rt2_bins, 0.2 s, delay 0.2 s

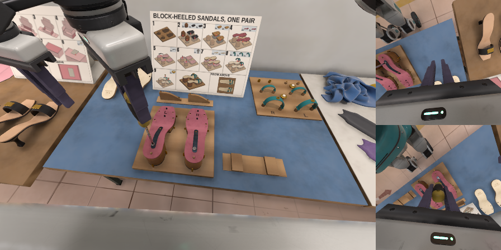R 339 117 235, 0 -1 -100, 73 68 0, 32. L 410 360 181, 0 0 -100, 26 97 1, 19. Head 3 55. Camera 142 3 470, 58 3 -82, 5 -100 0

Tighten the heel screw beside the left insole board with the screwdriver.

0 128 128 128 128 128 84 255 128 128 128 128 128 128 217 128 128
